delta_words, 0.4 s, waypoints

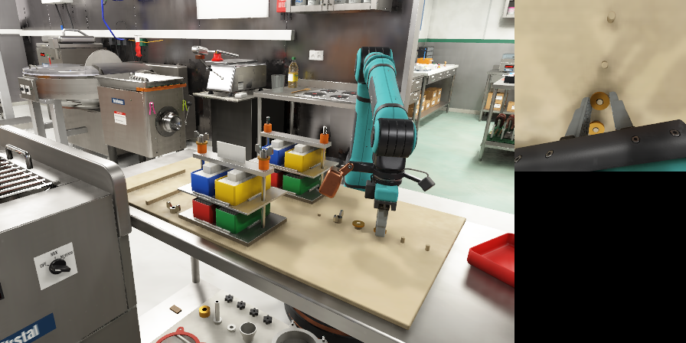R 300 433 795, 0 100 0, -30 0 -95, 30. Base. Camera 465, 0 34 94, 100 -1 0

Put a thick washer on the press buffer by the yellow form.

R left 1 up 16 away 1 close 30
